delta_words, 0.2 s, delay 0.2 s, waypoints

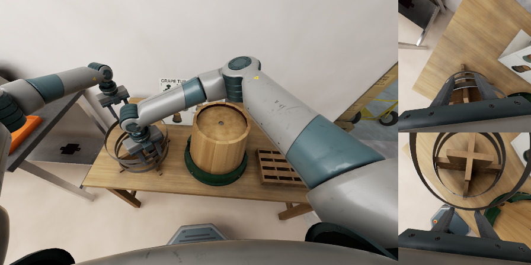R -203 590 320, -1 100 2, 78 -1 62, 61. L -401 589 567, 1 100 -1, 78 0 62, 61. Base. Head -5 52. Camera 786, 0 79 62, 100 0 0

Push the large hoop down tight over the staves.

R right 90 up 120 away 20 tipaway 3 ccw 6 tipleft 4 close 1 L right 80 up 120 near 20 tipnear 4 ccw 7 tipright 4 close 1 B500499500
